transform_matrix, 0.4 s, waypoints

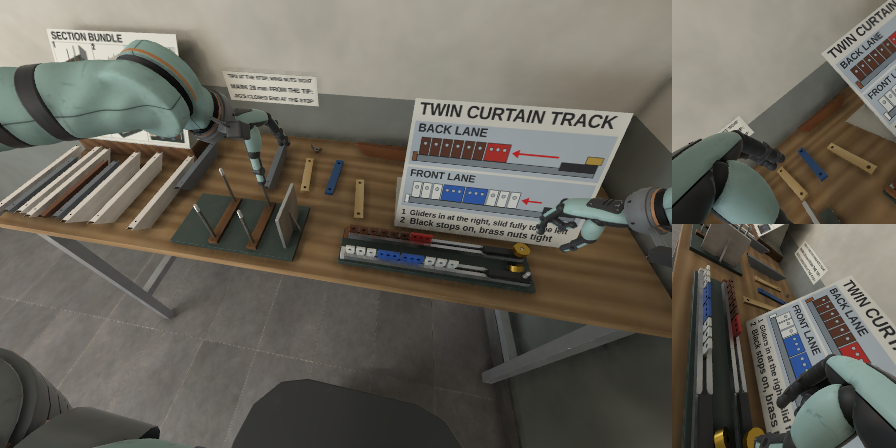R 473 -307 151, 0 2 -100, 73 68 1, 18, tips 12 18 105, 13 61 106, 5 37 62. L 468 203 262, 7 -22 -97, -99 8 -9, 81, tips 13 10 103, 18 -87 105, 4 -89 105. Base. Head 12 46. Camera 121 16 551, 61 14 -78, 20 -98 -2
right matrix: -0.679 0.735 -0.001 0.473 0.734 0.678 0.018 -0.307 0.014 0.011 -1.000 0.151; gripper: 0.018; thumb: 0.012 0.018 0.105; index: 0.013 0.061 0.106; middle: 0.005 0.037 0.062
left matrix: -0.099 -0.993 0.069 0.468 -0.972 0.082 -0.219 0.203 0.212 -0.088 -0.973 0.262; gripper: 0.081; thumb: 0.013 0.010 0.103; index: 0.018 -0.087 0.105; middle: 0.004 -0.089 0.105
base: 0.000 0.000 0.000
head: 0.201 0.800

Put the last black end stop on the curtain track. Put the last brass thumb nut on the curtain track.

right matrix: -0.927 0.361 -0.100 0.483 0.365 0.931 -0.026 -0.300 0.084 -0.061 -0.995 0.126; gripper: 0.025; thumb: 0.012 0.013 0.105; index: 0.013 0.066 0.106
left matrix: -0.099 -0.993 0.069 0.468 -0.972 0.082 -0.220 0.203 0.213 -0.089 -0.973 0.262; thumb: 0.013 0.010 0.104; index: 0.018 -0.089 0.105; middle: 0.004 -0.090 0.105
head: 0.204 0.799
